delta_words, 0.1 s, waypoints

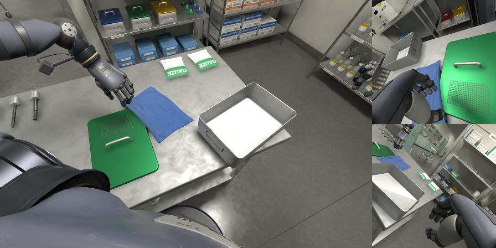R 487 318 326, -20 97 17, -72 -26 65, 18, tips 15 30 124, 21 63 126, 4 64 125, -13 64 121, -27 66 109. L -240 430 387, -7 99 8, -89 -10 44, 40, tips 15 -20 125, 21 -75 126, 4 -74 125, -13 -75 122, -27 -77 109. Camera 539, 0 83 55, 100 0 0

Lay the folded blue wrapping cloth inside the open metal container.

R right 0 open 1t500500501m500500500r500500501l500500500 L left 3 down 10 near 8 tipaway 0 open 1t500501500r500501500l500501500
